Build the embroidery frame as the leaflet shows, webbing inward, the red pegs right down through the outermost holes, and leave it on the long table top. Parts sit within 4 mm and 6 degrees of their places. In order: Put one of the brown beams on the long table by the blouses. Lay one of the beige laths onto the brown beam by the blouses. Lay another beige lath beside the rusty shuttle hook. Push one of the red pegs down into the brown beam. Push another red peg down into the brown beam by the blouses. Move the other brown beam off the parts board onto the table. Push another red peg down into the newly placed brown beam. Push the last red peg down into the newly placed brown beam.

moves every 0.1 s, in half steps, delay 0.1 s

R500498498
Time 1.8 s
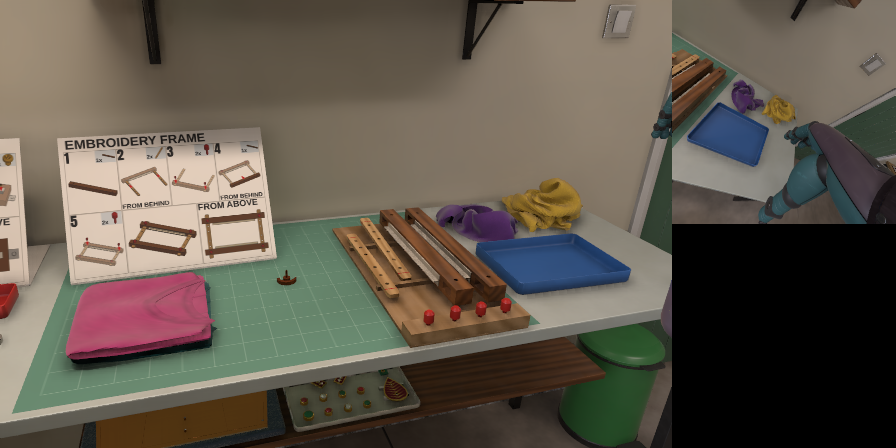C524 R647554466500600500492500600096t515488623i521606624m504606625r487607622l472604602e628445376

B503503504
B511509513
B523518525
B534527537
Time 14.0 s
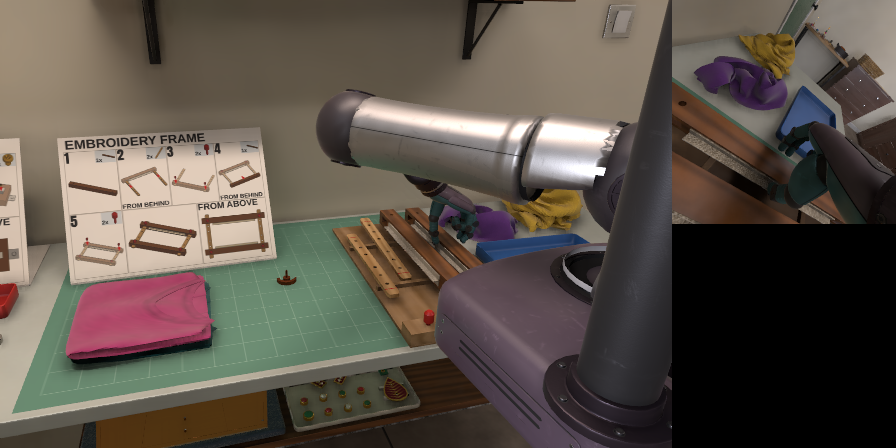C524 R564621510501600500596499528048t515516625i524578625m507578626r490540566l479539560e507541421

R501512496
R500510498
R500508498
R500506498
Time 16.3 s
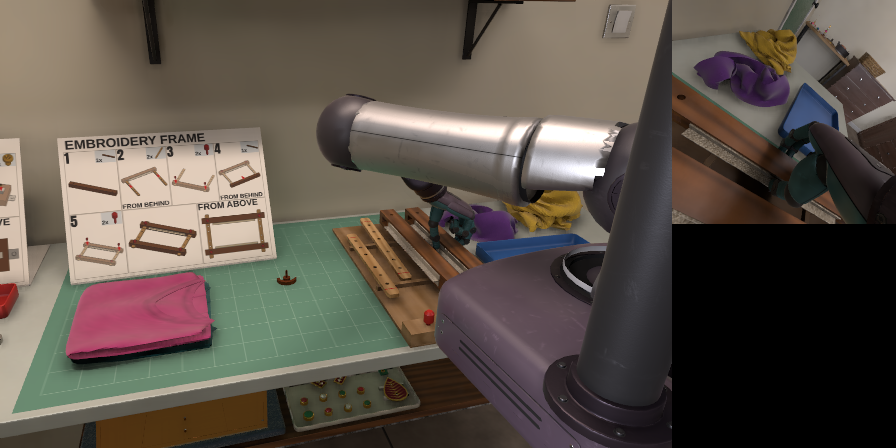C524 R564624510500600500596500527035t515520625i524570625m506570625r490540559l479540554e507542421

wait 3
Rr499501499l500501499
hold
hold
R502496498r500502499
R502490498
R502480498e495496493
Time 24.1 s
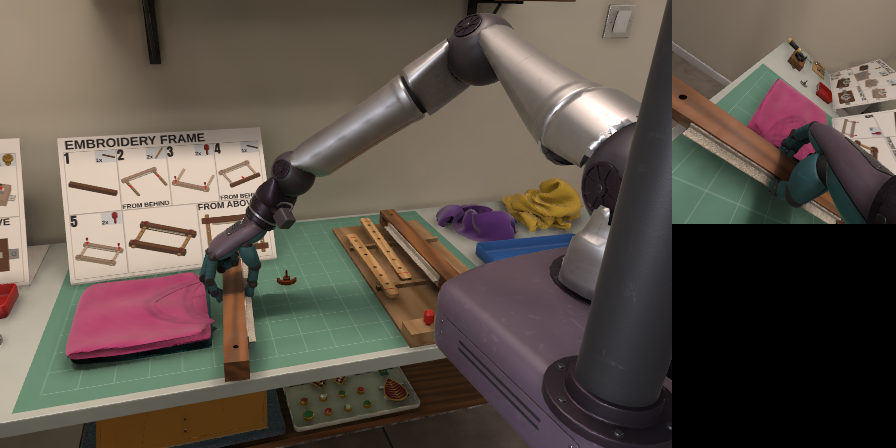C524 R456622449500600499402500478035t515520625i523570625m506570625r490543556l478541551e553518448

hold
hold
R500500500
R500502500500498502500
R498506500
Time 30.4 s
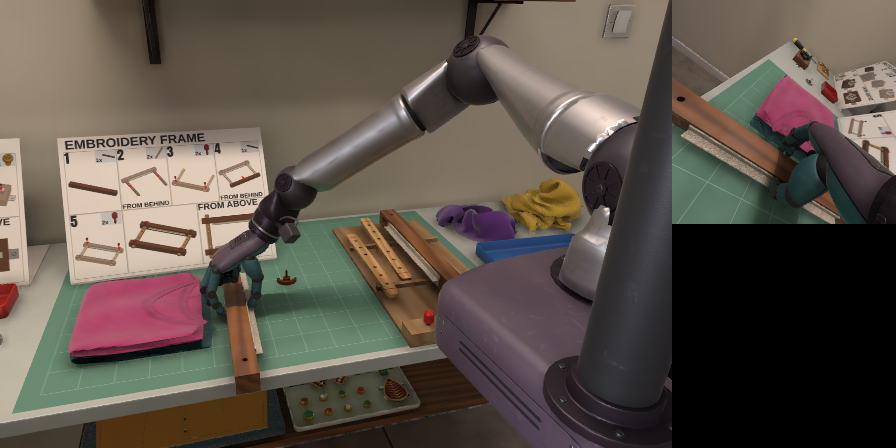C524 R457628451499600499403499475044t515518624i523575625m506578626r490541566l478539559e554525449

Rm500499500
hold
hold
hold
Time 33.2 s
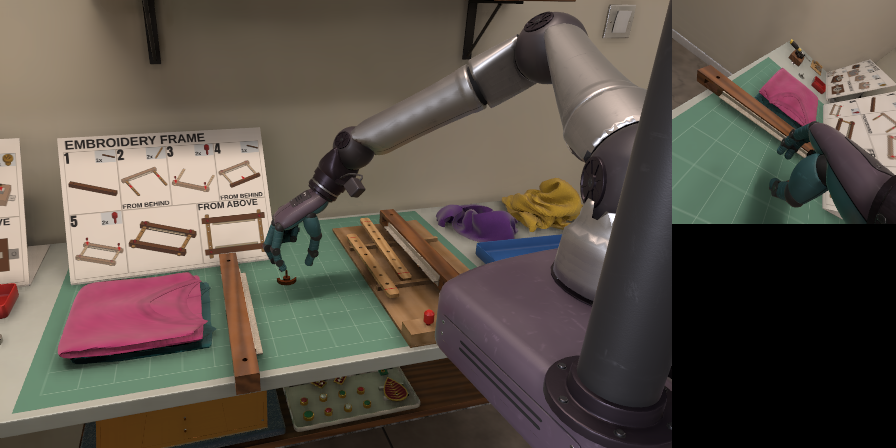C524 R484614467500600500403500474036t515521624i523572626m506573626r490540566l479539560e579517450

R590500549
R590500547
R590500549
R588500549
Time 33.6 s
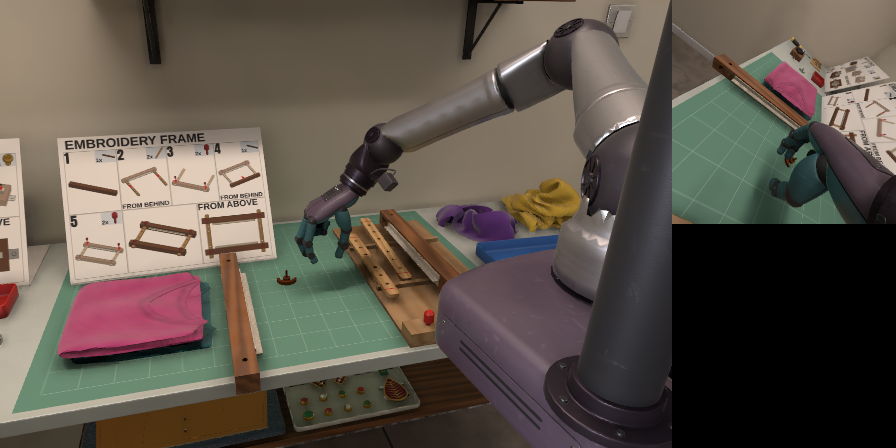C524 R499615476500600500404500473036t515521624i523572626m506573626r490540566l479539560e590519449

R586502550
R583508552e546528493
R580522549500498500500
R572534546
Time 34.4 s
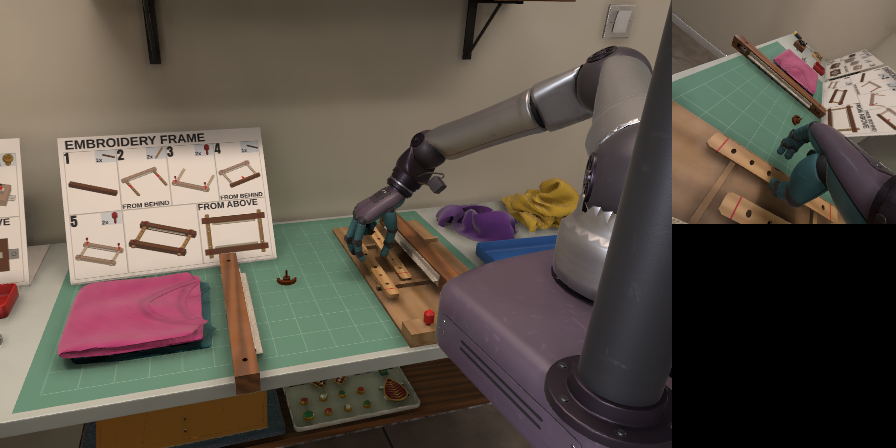C524 R521622490499600499404499472036t515521624i523572626m506573626r490540566l479539560e603528447

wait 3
R500498498
hold
hold
R498496498
hold
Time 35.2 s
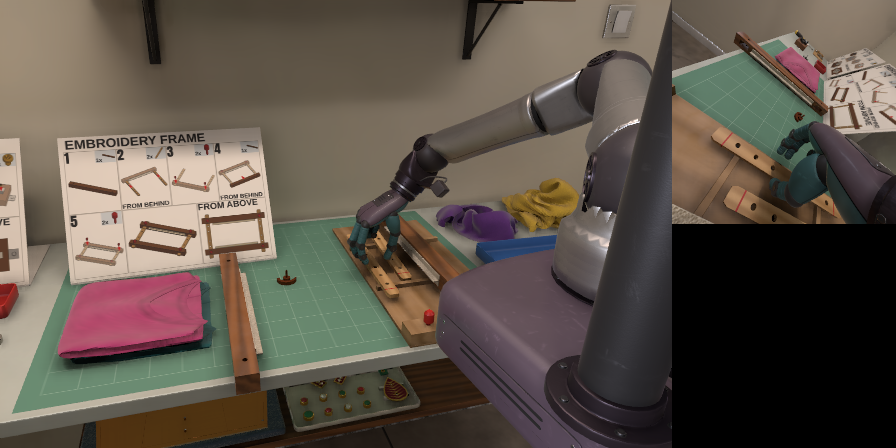C524 R522623490500600500404500472036t515521624i523572626m506573626r490540566l479539560e603529447

hold
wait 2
R500502498
R500506498
R500510500
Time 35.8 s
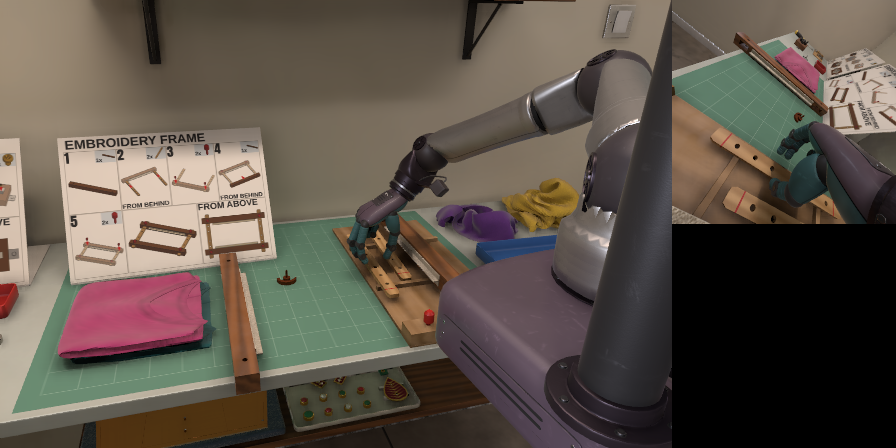C524 R522623490500600500404500472036t515521624i523572626m506573626r490540566l479539560e603529447

R498512500
R498514500
R498514500
R498514500
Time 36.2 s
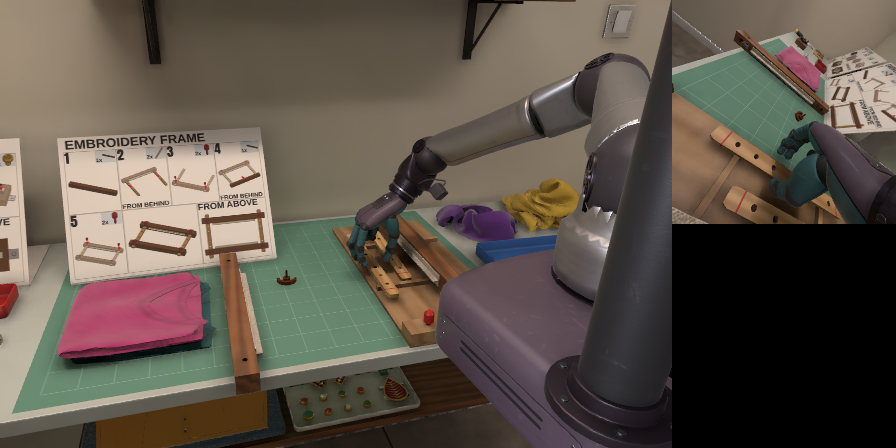C524 R522625490500600500404500472036t515521624i523572626m506573626r490540566l479539560e603530448

R498514500
R500514500
R500514500
R500510500
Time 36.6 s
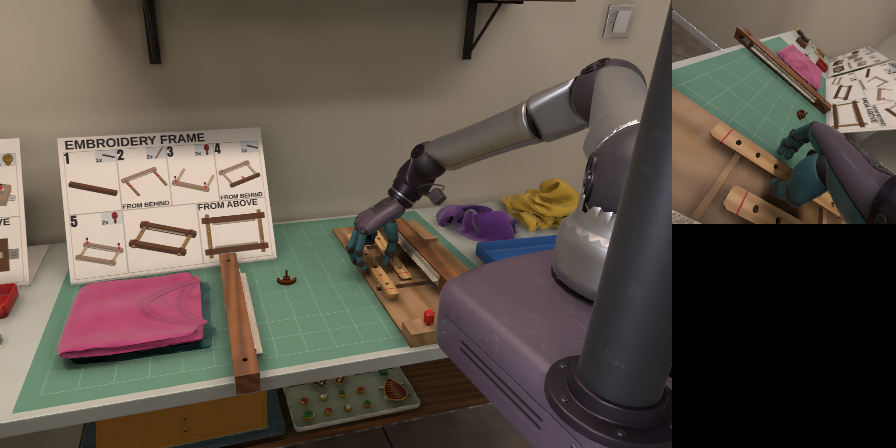C524 R522627490500600500404500472036t515521624i523572626m506573626r490540566l479539560e602532448

R500508500
hold
hold
hold
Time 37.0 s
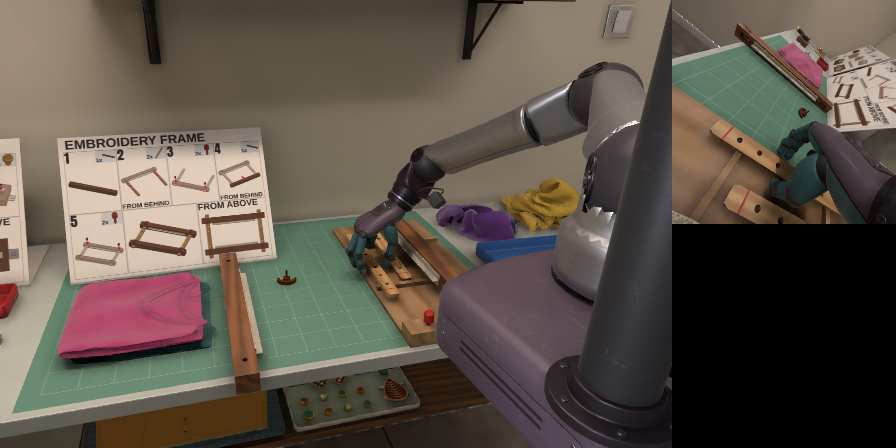C524 R522629491500600500404500472036t515521624i523572626m506573626r490540566l479539560e602533448

hold
Rt500505500i500493499m500494499
hold
Rt500505500m500494500
Rt500504500i500496500m500495500
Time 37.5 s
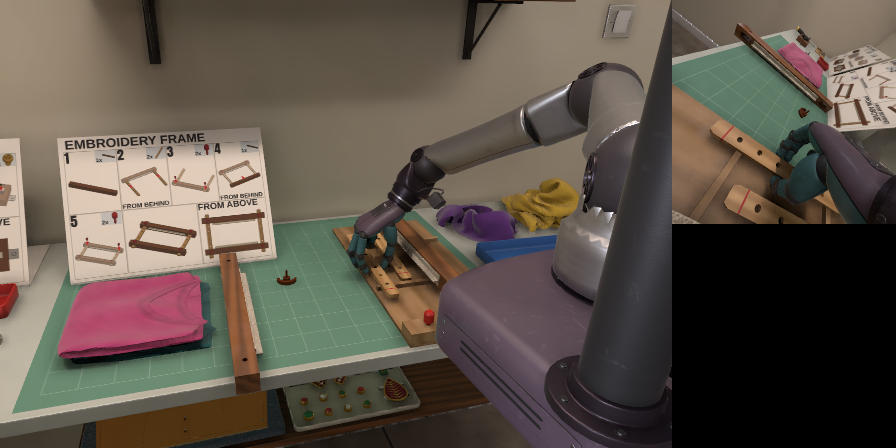C524 R522629491500600500404500472027t515525624i523566625m506568625r490540566l479539560e602534448

Rt500504500i500496500m500496500
Rt500504500m500495500
Rt500499500i500501500m500498500
Rt501508498i500497499m500497499r500500499l500500499
Rt501517495i499493498m500493497r500500497l500500497
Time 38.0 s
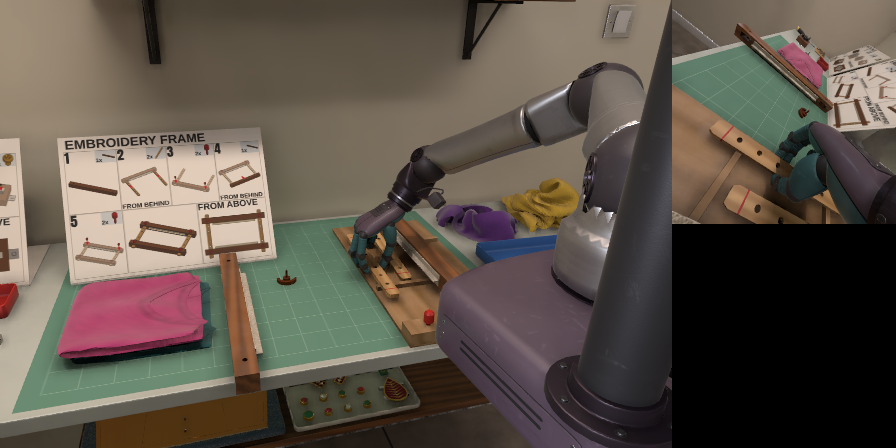C524 R522629491500600500404500472022t515527625i523564625m506563626r490540566l479539560e602533448

Rt502524492i499489496m499490495l501500497
Rr500500497
Ri498488496m499489495r500500497l501501498
Ri498489497r500500497l500500498
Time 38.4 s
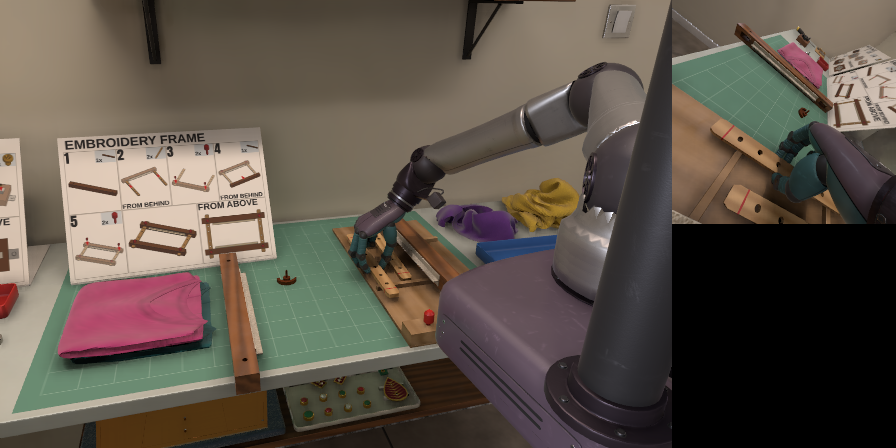C524 R522629491500600500404500472019t515529624i524563625m506563625r490540563l479540557e602534448

Rr500500497l500500498
Rr500500497l500500498
hold
Rr500501497l500501498
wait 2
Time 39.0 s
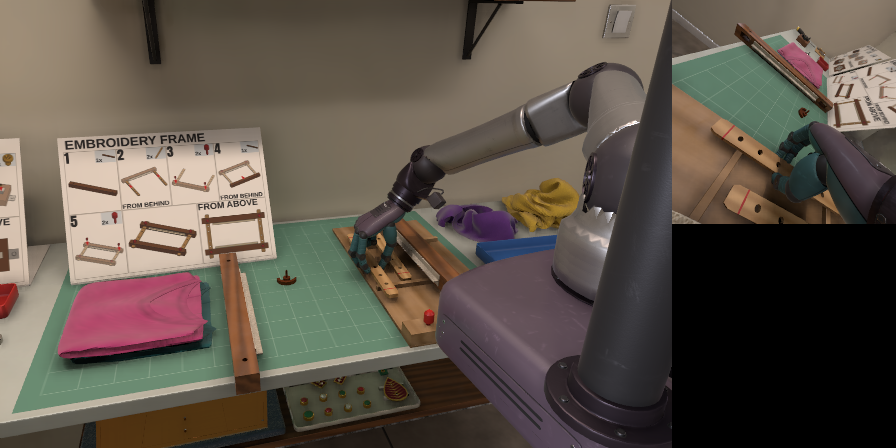C524 R522629491500600500404500472019t515529624i523563625m506563625r490541558l479541553e602534448

R500494498r499501498l500501498
R500490498
R500480498
R498474498r500502499
R498470498
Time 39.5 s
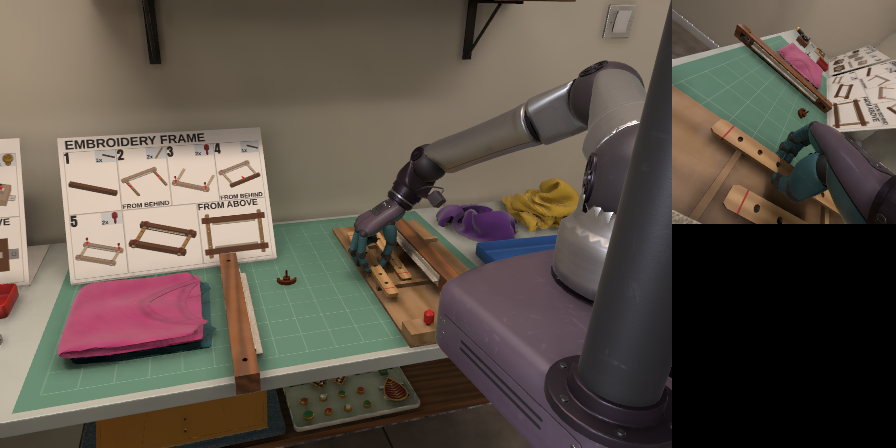C524 R522628491500600500404500472019t515529624i523563625m506563625r490542556l478542551e602533448

R498470498
R498472498
R498478500
R498486500
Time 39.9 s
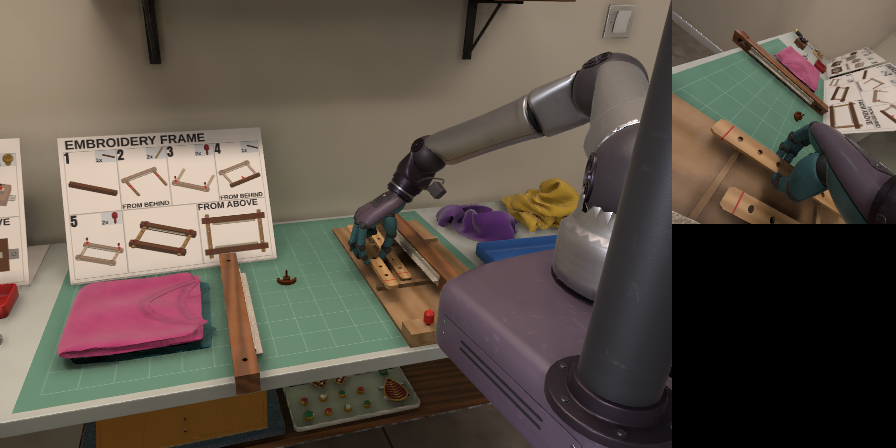C524 R521623491500600500404500473019t515529624i523563625m506563625r490543556l478542551e602530448

hold
R500496498
hold
hold
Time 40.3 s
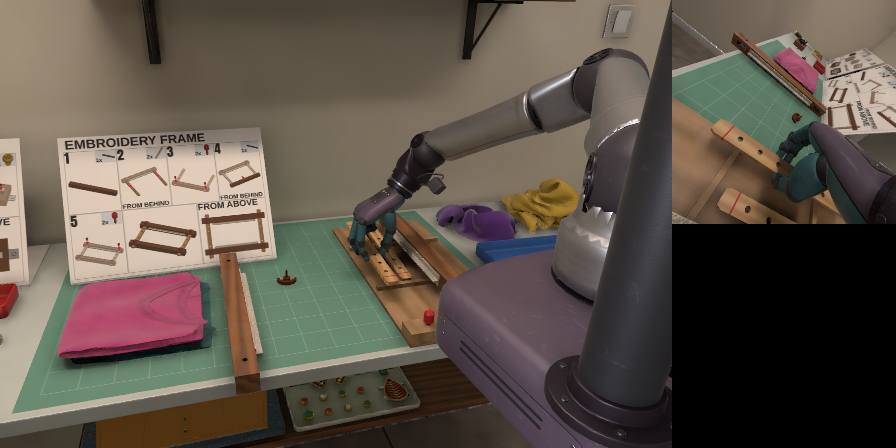C524 R521622491500600500404500472019t515529624i523563625m506563625r490543556l478542551e602529448

hold
R496488491500504500500
R490478480500510500500
R481466465500520500500
R477460452500528500500
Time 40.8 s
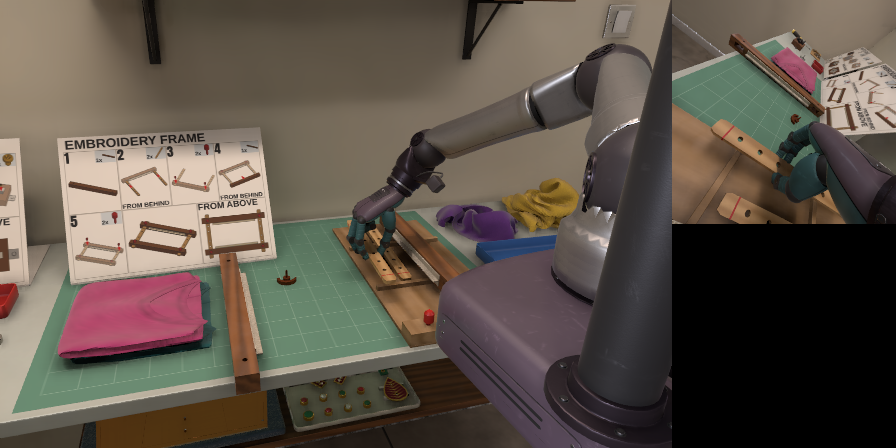C524 R520620489500600500403500475019t515529624i523563625m506563625r490543556l478542551e603527447

R475462442500534500500
R476472436498538500500
R482486431498540502500
R484496431496542501500
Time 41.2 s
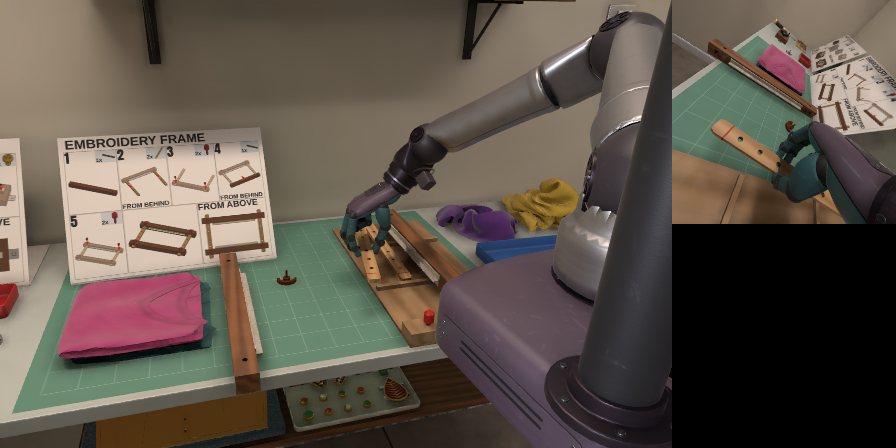C524 R516615481500600499400500494019t515529624i523563625m506563625r490543556l478542551e604516444

R486502430496542501500
R486504430496544501500
R484504429498544500500
R484502431498544500500
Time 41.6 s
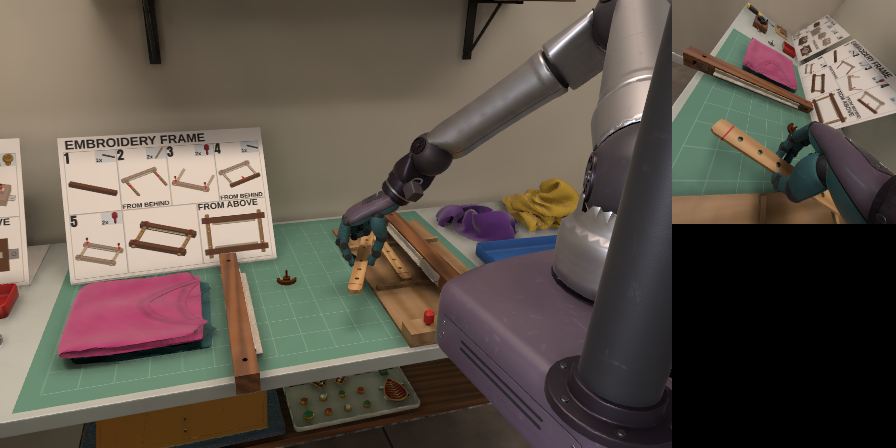C524 R514615470499600497402500518019t515529624i523563625m506563625r490543556l478542551e601505441

R483498433498542500500
R483498433498542500500
R484498431498542500500
R484498429498542500500
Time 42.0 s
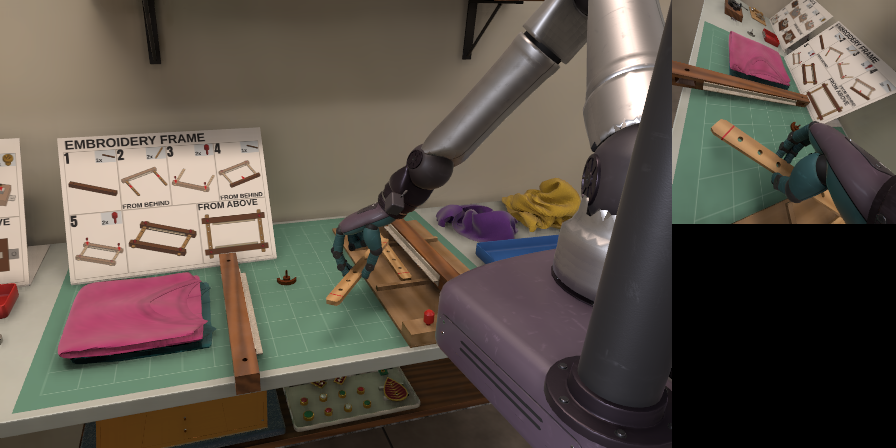C524 R510615459498600496409500540019t515529624i523563625m506563625r490543556l478542551e589493438

R486498430498542500500
R486500432498544500500
R484502431498544500500
R482504431498544500500
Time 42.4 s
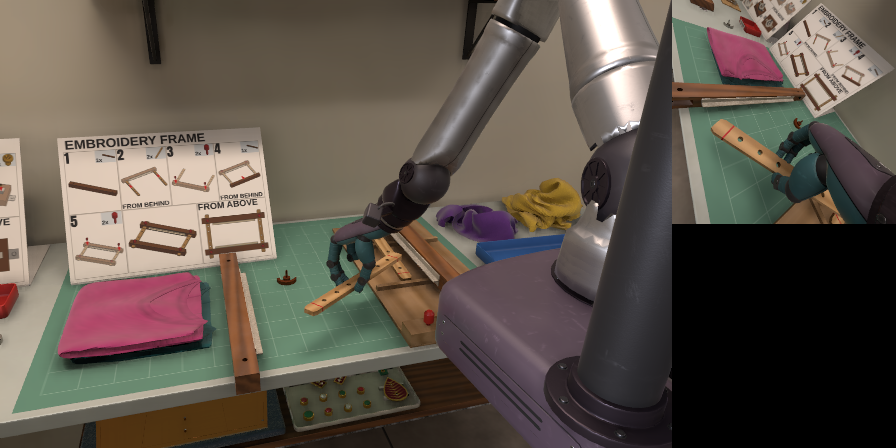C524 R507615448497600495421501561019t515529624i523563625m506563625r490543556l478542551e573485434

R482504431498542500500
R483502433496542499500
R485500434496542499500
R485498434496542499500t501521493i499488496m500490496
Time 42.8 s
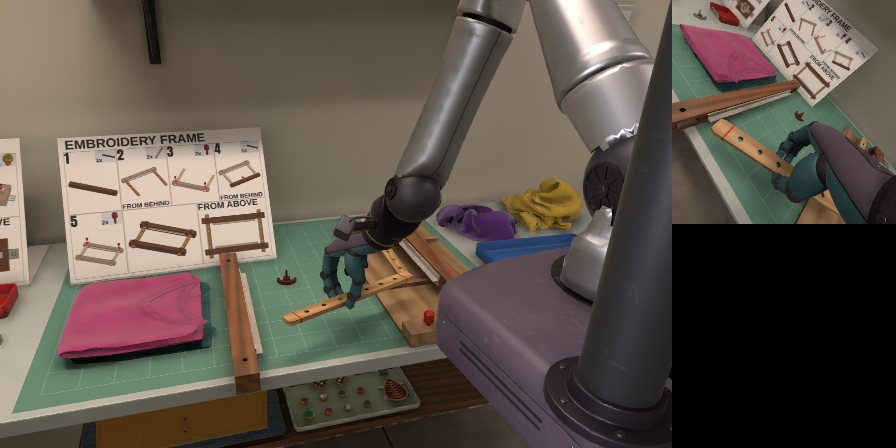C524 R504616437495600494438502578019t515529624i523563625m506563625r490543556l478542551e557482429

R486498430498542498500
R486500430498542498500
R488500440498536498500
R491502453498528500500
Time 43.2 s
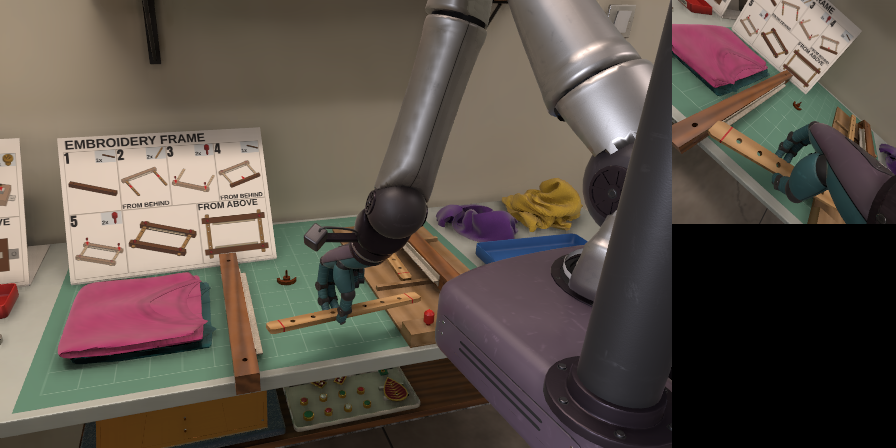C524 R501616426494600494458503590019t514529624i524562625m507563625r490543556l478542551e544480423

R496500471498518500500
R499500484
hold
hold
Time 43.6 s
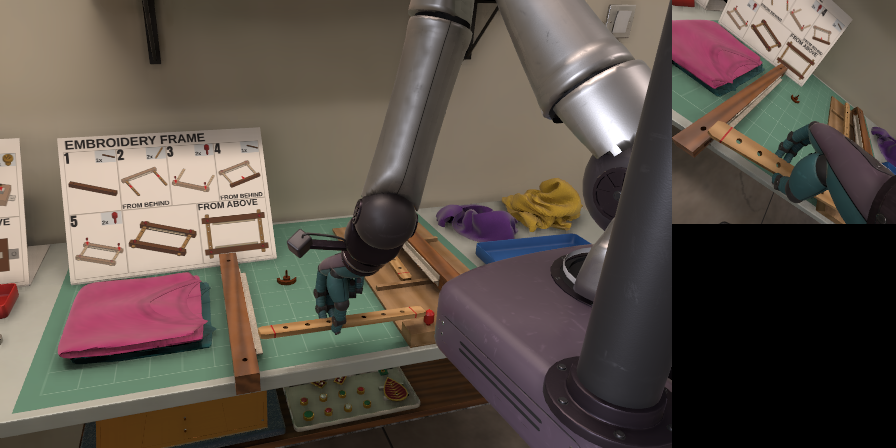C524 R500616422494600493467504594019t514529624i524562625m507563625r490543556l478542551e538481420

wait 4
R504500501t503521493m499489495
hold
hold
hold
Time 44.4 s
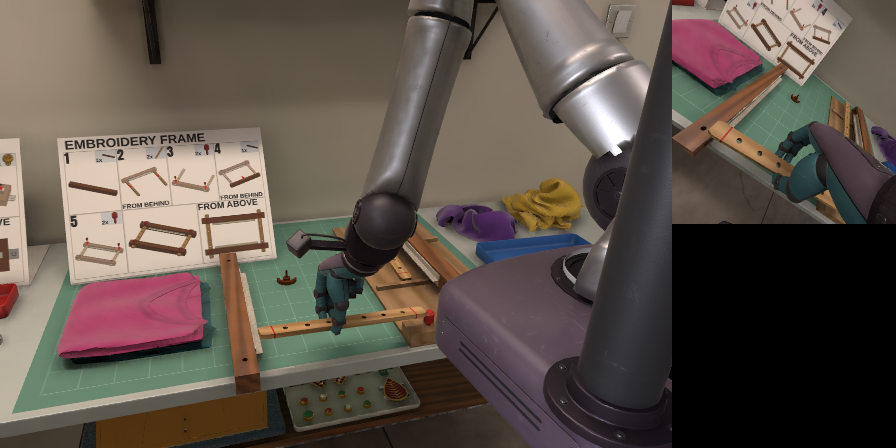C524 R500616422494600493467505594019t515529624i524562625m506563625r490543556l478542551e538481420

R504504499
R505510497500502500500
R505518495
R503524495502504500500
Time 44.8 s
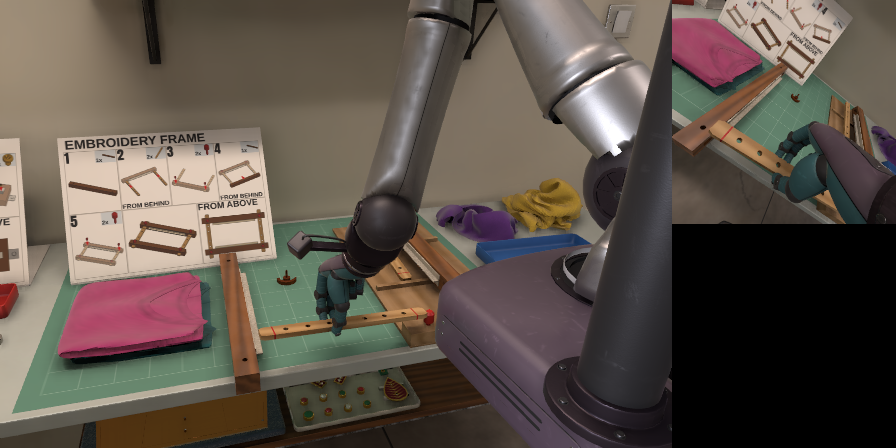C524 R501617422494600493467505594019t515529624i524563625m506563625r490543556l478542551e538482420

R502530492
R502532490500504500500
R502534490
R504532493500504500500
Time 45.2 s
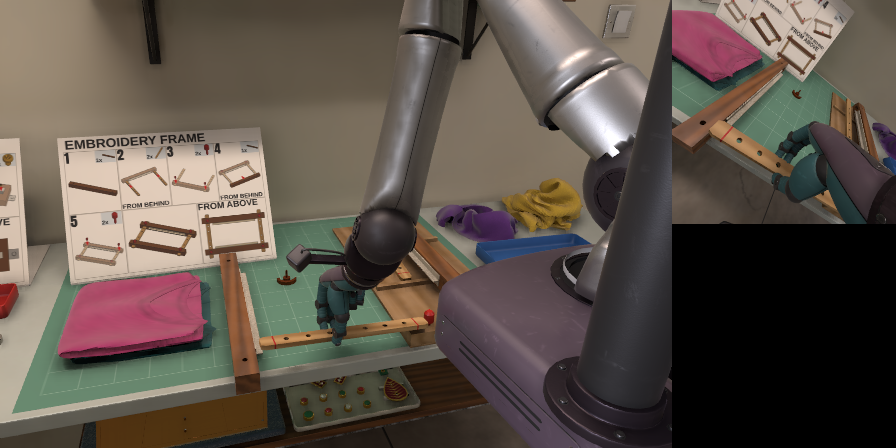C524 R501622421494600494469504595019t515529624i524563625m506563625r490543556l478542551e534487423

R503532495
R503530495500504500500
R505526495
R505520495t504522493i497488496
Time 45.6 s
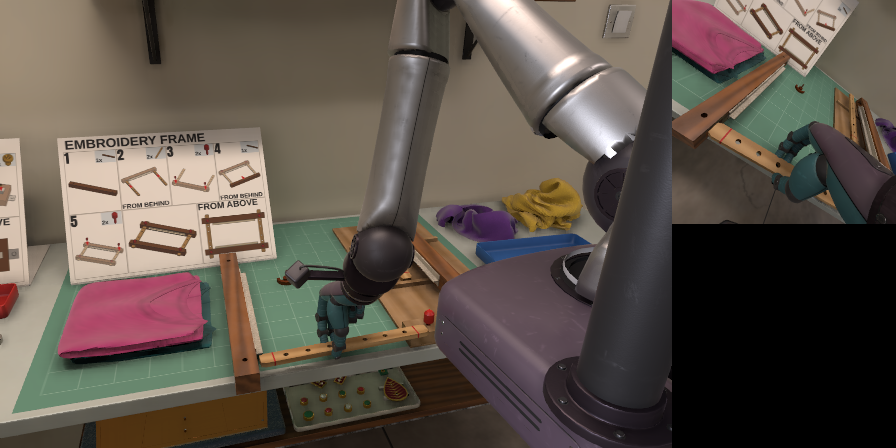C524 R501627420494600494471504596019t515529624i524562625m506563625r490543556l478542551e531493425

hold
R502506498
hold
hold
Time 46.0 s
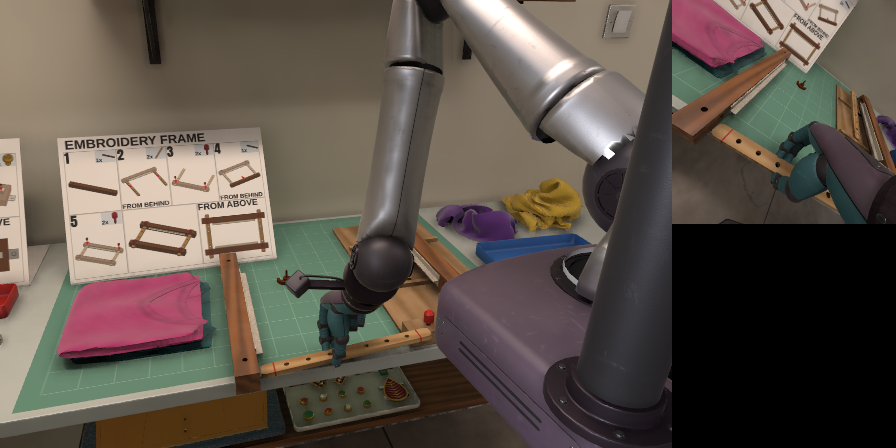C524 R501630419494600494472505596019t516529624i523563625m506562624r490543556l478542551e530496427

hold
R502498498t501522493m500491497
hold
hold
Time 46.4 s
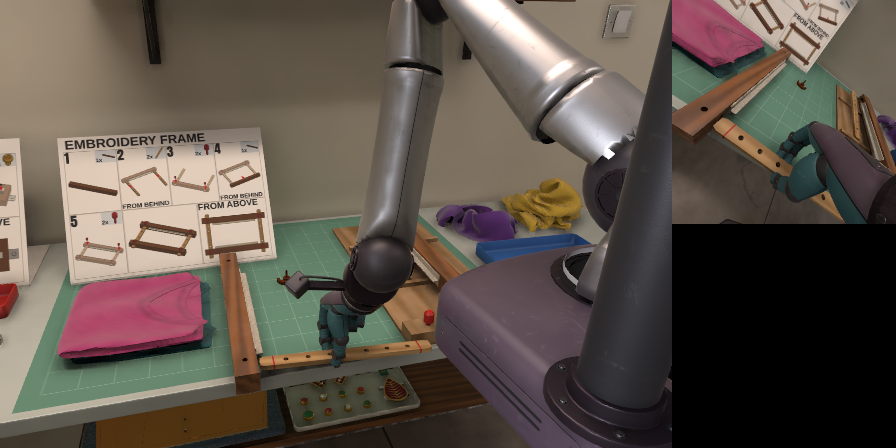C524 R501630419494600494472505596019t516529624i523563625m506562625r490543556l478542551e529496427

hold
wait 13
R502498500502502500500
Rt500522493i499488496m499490496
R500498500502502498500
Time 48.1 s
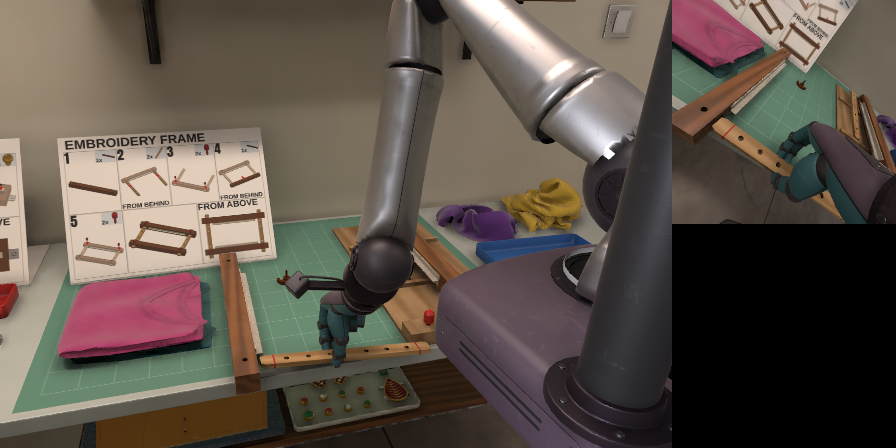C524 R501630419494600494472504596019t516529624i523563625m507563625r490543556l478542551e529496427

R500500500503502496500
R500500500505502495500
R500500498505502495500
R500500498505502495500
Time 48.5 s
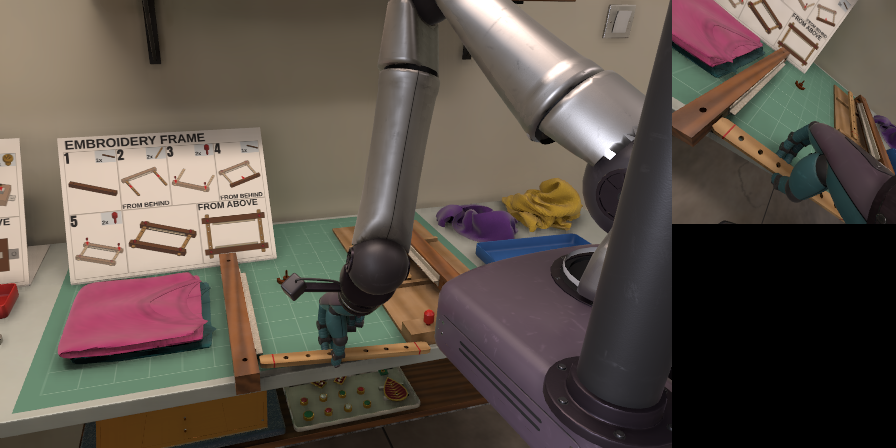C524 R501630420496600496473503596019t515529624i523563625m506563625r490543556l478542551e528496426

R500500498505500495500
R500500500505500495500
hold
hold
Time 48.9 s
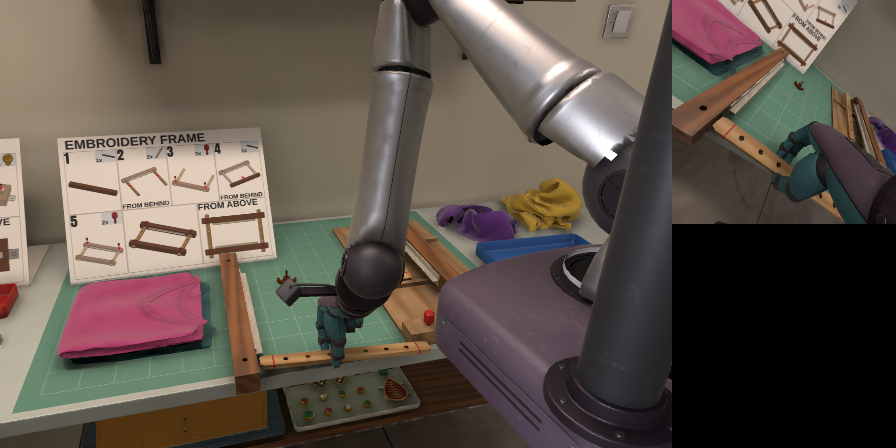C524 R501630420499600499474501597019t515529624i523563625m506563625r490543556l478542551e525497424

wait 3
R502498498500502500500
hold
R501498496500504500500
hold
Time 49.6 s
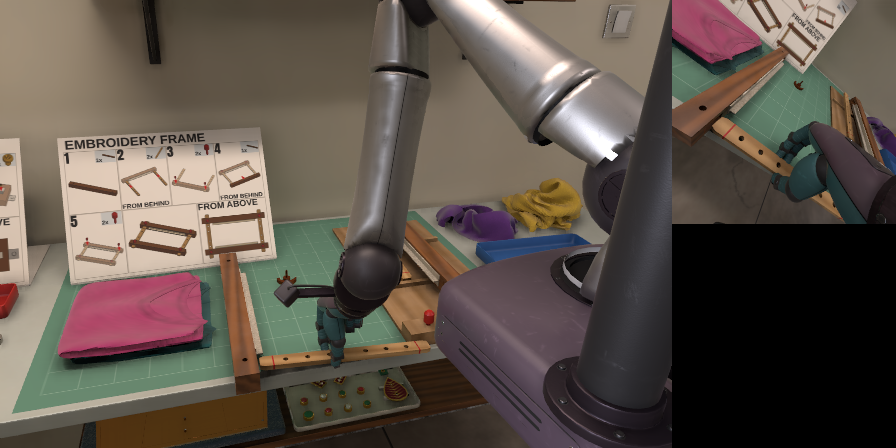C524 R501630420499600499475501597019t515529624i523563625m506563625r490543556l478542551e525497423

R501498496
hold
hold
hold
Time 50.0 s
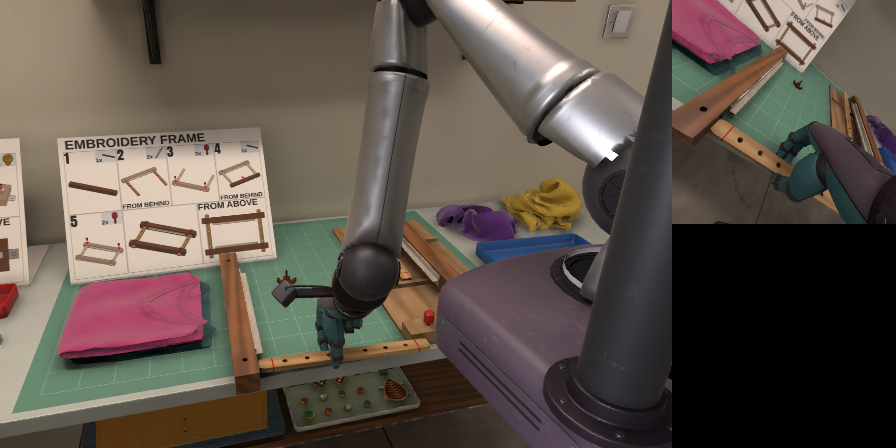C524 R500630419499600499476501597019t514529624i523562625m506563625r490543556l478542551e524497423

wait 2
R500498500
R498498500
R496498499
R494500499
R492500498
R492500498
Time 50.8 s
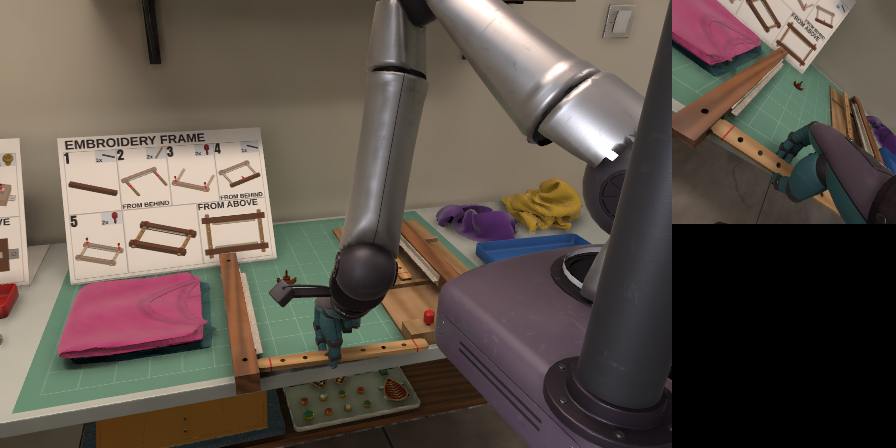C524 R499630419499600499476501597019t514529624i523563625m506563625r490543556l478542551e524497423

R492498498t503522493
R492498498
R493498496
R493498496
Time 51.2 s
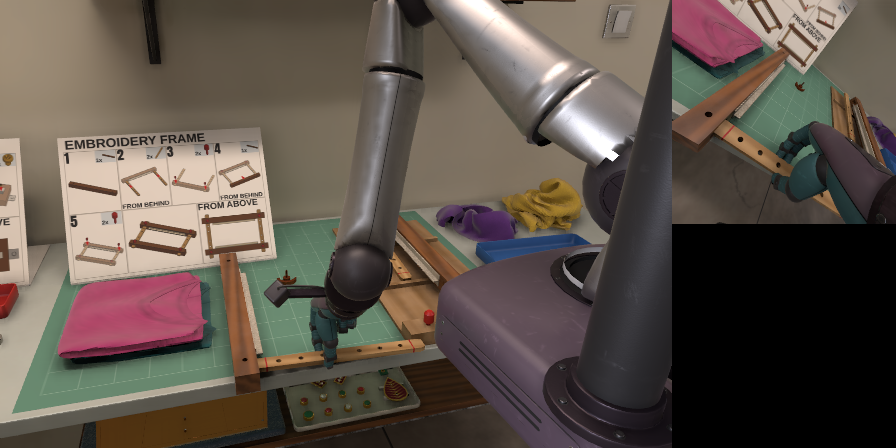C524 R498630419499600499476501597019t515529624i523563625m506563625r490543556l478542551e523497422

R493500496
R493500496
R493498496
R491498496
